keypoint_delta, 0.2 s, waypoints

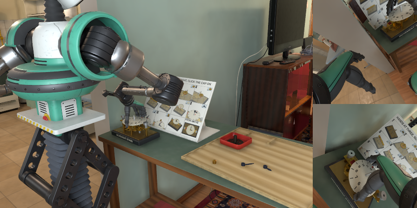R -140 486 1327, 2 100 5, 39 -6 92, 96, tips 16 -19 119, 22 111 121, 4 110 124, -12 108 121, -28 101 104. L -455 449 1377, 0 100 0, -68 0 -73, 96, tips 15 12 123, 21 -106 124, 4 -106 125, -13 -107 122, -28 -104 102. Base. Camera 1390, -1 29 96, 100 5 0

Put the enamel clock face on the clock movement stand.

R500498499501501501500500501t498498499i500503499m500503499r500503498l500501499 L500500500 B500500500
